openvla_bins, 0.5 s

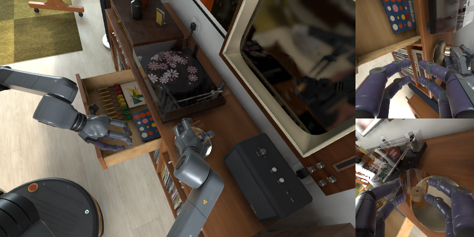R 58 52 814, 8 -34 94, 67 71 20, 57, tips 23 -37 175, 22 39 175, -22 35 175, -22 -34 175. L -201 82 764, 57 37 73, 81 -38 -44, 18, tips 22 19 176, 22 -18 175, -22 -18 175, -22 18 176. Camera 965, 14 -53 -84

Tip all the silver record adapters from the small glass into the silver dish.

61 153 111 127 48 153 71 128 128 128 128 128 128 128 128 128 128 128 128 128 128 128 128 128 128 30 128 128 128 128 128 128 128 128 128 128 128 128
